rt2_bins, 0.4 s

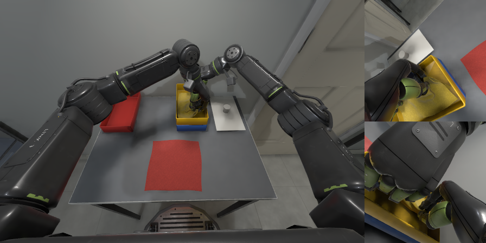R 608 -63 87, 17 21 -96, 0 98 21, 0, tips 16 34 124, 21 48 125, 4 46 125, -13 47 122, -27 49 109. L 499 -54 88, 7 34 -94, 0 94 34, 0, tips 17 -55 121, 20 -71 125, 5 -44 124, -13 -56 122, -27 -57 109. Base. Camera 100 -3 490, 63 -2 -77, -3 -100 0

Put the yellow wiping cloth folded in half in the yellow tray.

0 128 128 128 128 128 128 212 127 111 133 129 146 131 128 145 130 128 145 130 128 141 128 128 128 128 128 128 128 213 127 151 134 129 129 128 128 109 131 128 121 127 127 121 128 128 128 128
